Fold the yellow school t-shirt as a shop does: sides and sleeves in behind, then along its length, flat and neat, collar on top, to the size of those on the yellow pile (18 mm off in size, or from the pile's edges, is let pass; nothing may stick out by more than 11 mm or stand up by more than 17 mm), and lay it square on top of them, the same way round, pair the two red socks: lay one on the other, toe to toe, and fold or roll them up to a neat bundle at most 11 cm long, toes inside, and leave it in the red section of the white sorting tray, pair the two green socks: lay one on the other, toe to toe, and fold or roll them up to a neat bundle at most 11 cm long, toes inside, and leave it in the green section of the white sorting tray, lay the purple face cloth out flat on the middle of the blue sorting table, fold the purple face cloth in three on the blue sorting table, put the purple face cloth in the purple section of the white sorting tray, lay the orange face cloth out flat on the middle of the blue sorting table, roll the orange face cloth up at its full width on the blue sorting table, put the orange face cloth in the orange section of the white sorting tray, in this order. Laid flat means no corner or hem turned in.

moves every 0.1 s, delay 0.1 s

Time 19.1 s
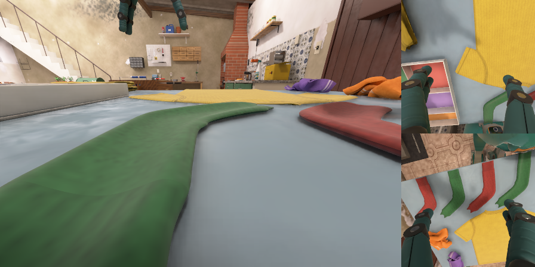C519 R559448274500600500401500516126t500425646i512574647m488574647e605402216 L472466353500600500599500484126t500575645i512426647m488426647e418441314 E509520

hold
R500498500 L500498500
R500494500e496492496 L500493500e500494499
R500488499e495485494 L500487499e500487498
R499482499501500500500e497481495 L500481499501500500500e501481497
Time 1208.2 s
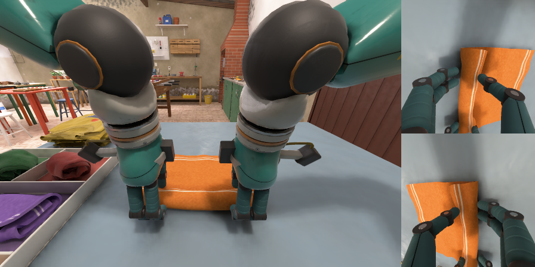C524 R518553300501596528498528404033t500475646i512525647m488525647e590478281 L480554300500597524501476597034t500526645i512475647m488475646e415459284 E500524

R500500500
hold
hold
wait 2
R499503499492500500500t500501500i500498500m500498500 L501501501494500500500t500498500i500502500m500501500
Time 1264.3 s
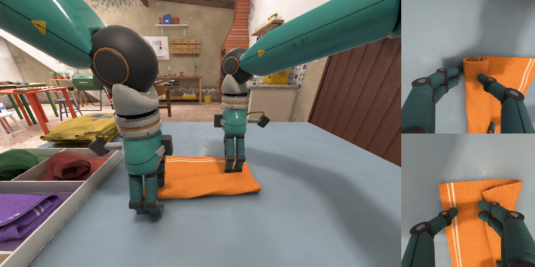C524 R520556329500600493499493400042t500470645i512529647m488529647e573474286 L478556304500599512501488599035t500526646i512474646m488474646e417457284 E500524

R500501496t500492500i500503500m500503500
R500501497t500484500i500510500m500510500
R500501497t500486500i500508500m500508500
R500501498500500500500t500487500 Lt500500499
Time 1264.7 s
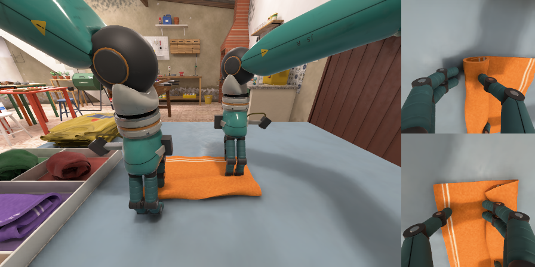C524 R520556327500600494499494400064t500456645i512537647m488537647e574473286 L478556304500599512501488599035t500527646i512474646m488474646e417457284 E500524

hold
Rt500493500i500500499m500500499
Rt500504500i500497500m500497500
Rt500510500i500494500m500494500
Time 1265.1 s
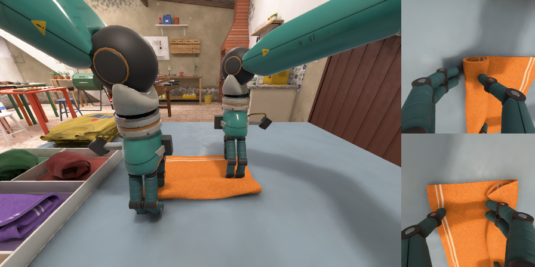C524 R520556327500600494499494400072t500450645i512539646m488539646e574473286 L478556304500599512501488599035t500527645i512474646m488474646e417457284 E500524

Rt500513500i500493500m500493500
Rt500511499i500493499m500493499
Rt500507500i500494500m500494500
Rt500505500
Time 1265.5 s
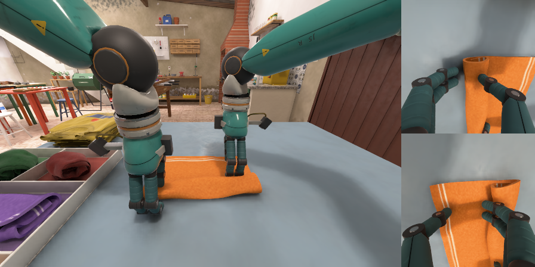C524 R520557327500600494499494400051t500463645i512531646m488531646e574473286 L478556304500599512501488599035t500527645i512474646m488474646e417457284 E500524

R500501500i500497500m500497500
Ri500497500m500497500 Lt500500501
hold
R500499501t500501500i500500501m500500501
R500496504501500499500t500497501i500506501m500506501
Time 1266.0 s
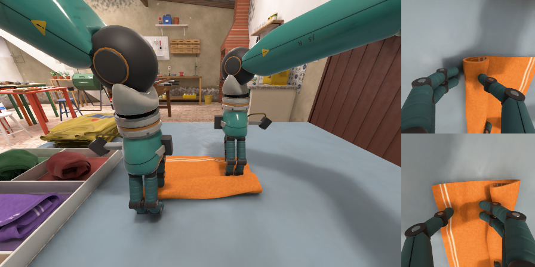C524 R520557327500600494499494400046t500465645i512527646m488528646e574473286 L478556304500599512501488599035t500527646i512474646m488474646e417457284 E500524

R500494508t500504500i500501500m500501500
R500494513t500505500
R500496517t500505500
R502498522499500500500t500501500i500498500m500498500
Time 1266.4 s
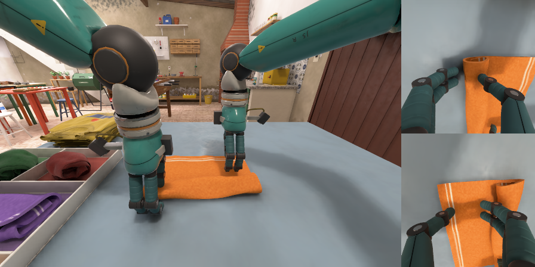C524 R520554333501600495499495400044t500468645i512529646m488530646e571473287 L478556304500599512501488599035t500527646i512474646m488474646e417457284 E500524

R502500520498500500500t500504499i500495499m500495499
R501503514498501500500t500505500i500495500m500495500
R500506508m500496500
R500508505499500500500t500504501
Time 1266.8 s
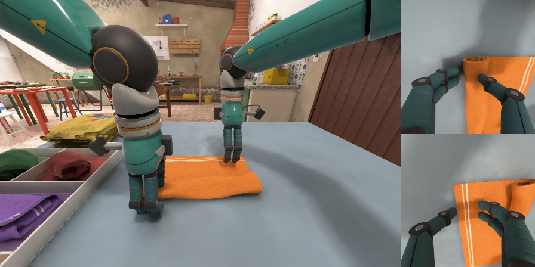C524 R520555339501600492498492400035t500473645i512525646m488525646e564476287 L478556304500599512501488599035t500527646i512474646m488474646e417457284 E500524

R500507502t500502500i500498500m500498500 Lt500500499
Ri500499500m500499500
hold
hold
hold
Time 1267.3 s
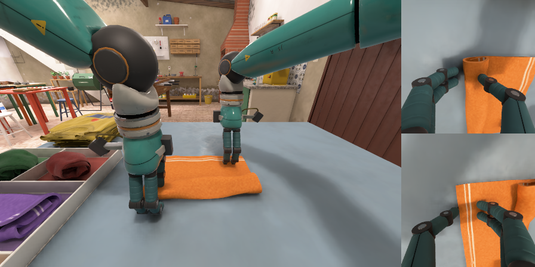C524 R520557339501600492498492400032t500475645i512523646m488524646e563477287 L478556304500599512501488599035t500527645i512474646m488474646e417457284 E500524

R500501501
hold
R500502500 Lt500500501
hold
Rt500500501
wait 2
L500495500499500500500t500501500i500499500m500499500
L500489500t500499500m500500501
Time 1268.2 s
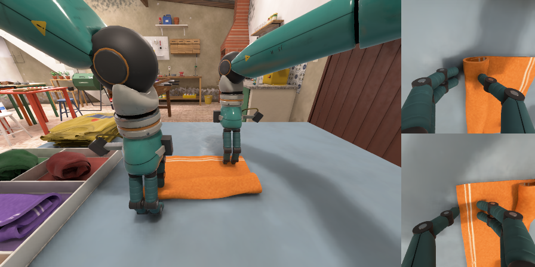C524 R520557340501600492498492400031t500476646i512523646m488524646e563477287 L478556304499599512501488599035t500527646i512474646m488474646e417456284 E500524

L500485501497500499500t500495499i500502500m500503500
L500485503496500499500t500498500i500502500m500502500
Rt500499500 L500488511495500500500
L501491519494500500500
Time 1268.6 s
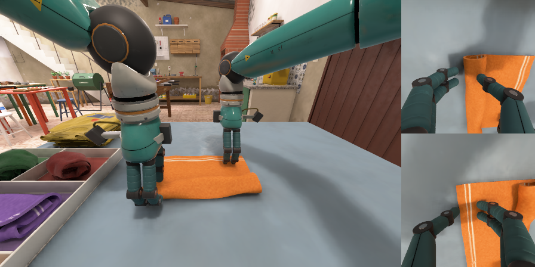C524 R520557340501600492498492400031t500476646i512523646m488524646e563477287 L478550304500600508501492600031t500524646i512475646m488476647e415454283 E500524

L501494524493500500500t500501500
L500496526493501500500
Rt500498501 L500498526495501500500
L500500525498500500500
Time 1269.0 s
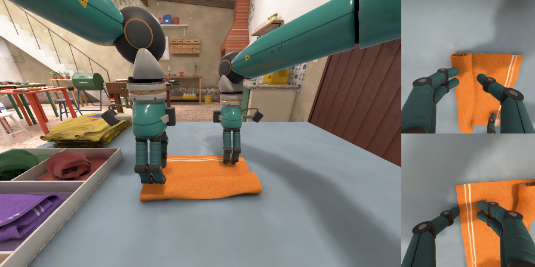C524 R520557340501600492498492400031t500476645i512523646m488524646e563477287 L478547313500600499502501600032t500525646i512476646m488476647e418456284 E500524

L500501524
L500502524499500500500
L500503524
L500504524499500500500
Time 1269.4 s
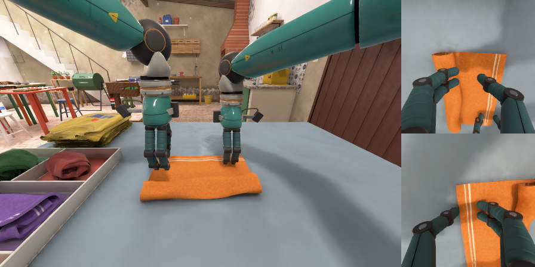C524 R520557340501600492498492400031t500475646i512523646m488524646e563477287 L478548325500600495502505600032t500525646i512476646m488476647e423461286 E500524

L500504522
L500504520499500501500
L501506519
L501508517499500500500
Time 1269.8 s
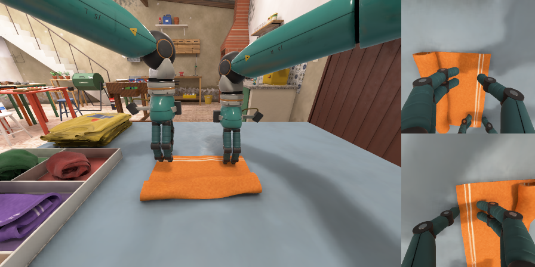C524 R520557340501600492498492400031t500475646i512523646m488524646e563477287 L478549334500600493502507600032t500525646i512476646m488476647e430466288 E500524

L500511514
L500512512499500500500
L500511509
Rt500498500 L500508506
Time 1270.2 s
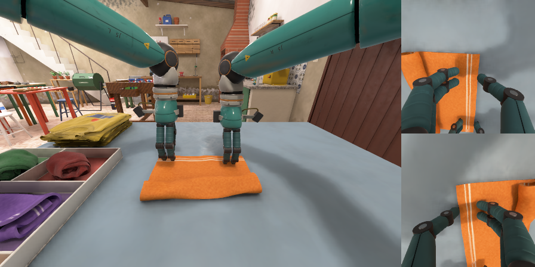C524 R520557340501600492498492400031t500475646i512523646m488524646e563477287 L478554339500600492502508600032t500525646i512476646m488476647e436472288 E500524

hold
hold
Rt500497501
hold
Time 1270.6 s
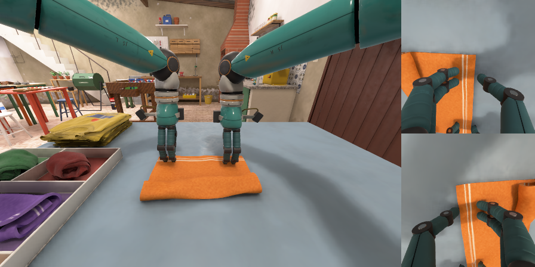C524 R520557340501600492498492400031t500475645i512523646m488523646e563477287 L478555340500600492502508600032t500525646i512476646m488476647e436473288 E500524

hold
L500502501
L500503500
L501504500
L500503500
L500504500
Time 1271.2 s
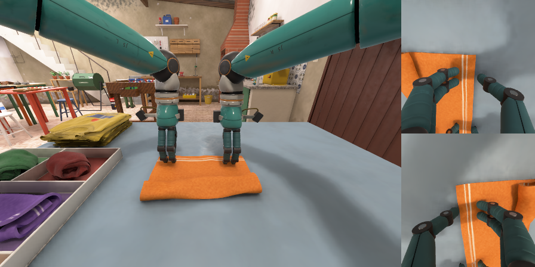C524 R520557340501600492498492400031t500475645i512523646m488523646e563477287 L479556341500600492502508600032t500525646i512476646m488476647e437474288 E500524

L500504500500499500500
hold
Rt500498501
L500502499499500500500
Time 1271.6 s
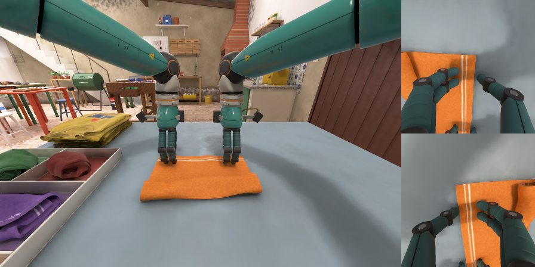C524 R520557340501600492498492400031t500475646i512523646m488524646e563477287 L479557341500600492501508600032t500525645i512476646m488476647e437474288 E500524

R500500500 L500500500500500500500
hold
hold
R500501501 Lt500501500
hold
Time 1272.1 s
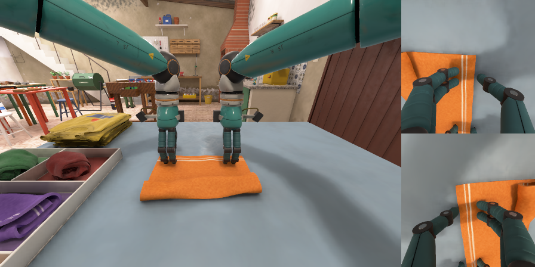C524 R520557340501600492498492400032t500474646i512523646m488524646e563477287 L479557341500600493501507600032t500525645i512476646m488476647e437474288 E500524

R500501500
L500501499499500500500
Rt500499500 L500502499
R500502500 Lt500499500
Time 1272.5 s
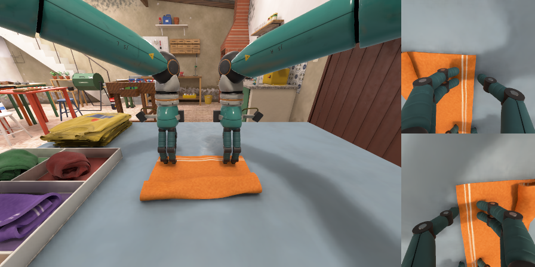C524 R520557340501600492498492400032t500474646i512523646m488524646e563477287 L478557340500600492501508600033t500526645i512476646m488476647e437474288 E500524

L500503500
hold
R500502500
Rt500501500 Lm500501500
R500502499t500506498i500496499m500496499 L500502498t500496499i500503500m500504499
R500502498t500511497i500493498m500493498 L500502497t500492498i500506499m500506498
R500502497t500514496i500491498m500491498 L500502497t500488497i500508498m500509498
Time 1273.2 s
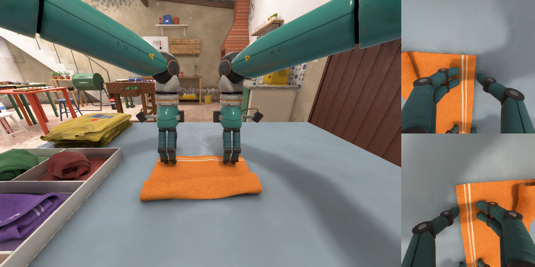C524 R520557339501600492498492400024t500479644i512521645m488521645e563477287 L479557340500600492501508600027t500522644i512478646m488479646e437474288 E500524

R500501497i500492498m500492498 L500501497t500489497i500509498m500509498
R500500498t500507498i500493499m500493499 L500500498t500491497i500508498m500508498
R500500499t500505499i500494499m500494499 L500500498t500494499i500506499m500507499
R500501498t500504499i500495499m500495499 L500501498t500495499i500505499m500506499
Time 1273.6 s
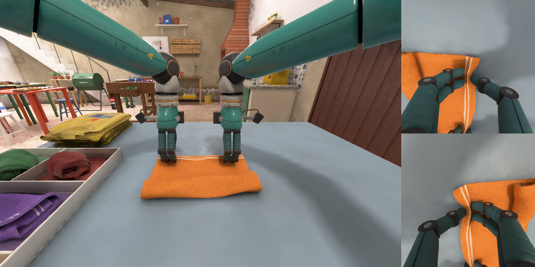C524 R520557338501600492498492400005t500490641i512512644m488512644e564477287 L479557339500600492501508600006t500510641i512487644m488488644e436473288 E500524

Rt500504499i500496499m500496499 L500502497i500504499
R500502497i500496500m500496500 L500502497t500496499i500504499m500505499
R500503497t500504500 L500502497t500496499i500504499
R500503497t500504499i500496499 L500502497t500495499
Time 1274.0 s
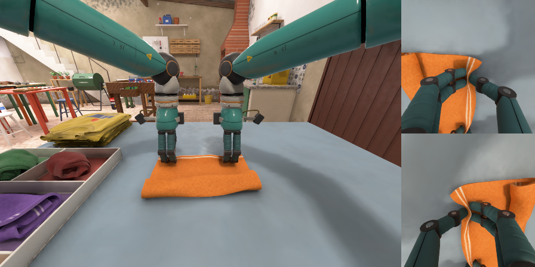C524 R520558337501600492498492400001t500491642i512510644m488509644e565477287 L479558338500600492501508600002t500509642i512489644m488490644e435473288 E500524

R500503497t500505498i500496499m500496499 L499503497i500504500m500504499
R500503497t500506498i500495499 L499502497
R500503497 L500502497t500495498i500505499m500505499
R500502497m500496499 Lt500494498
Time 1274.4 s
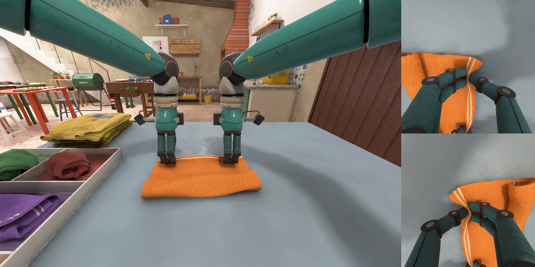C524 R520558337501600492498492400000t500491642i512508644m488508644e566477287 L479558337500600492501508600002t500509642i512490644m488490644e434473288 E500524

R501502497 L500502498
Li500505499m500505499
Rt500507498 Lt500493498
R500501500 L500502499m500506498
Ri500495499m500495499 L500501499
R500502499t500507497 Lt500492497i500506498
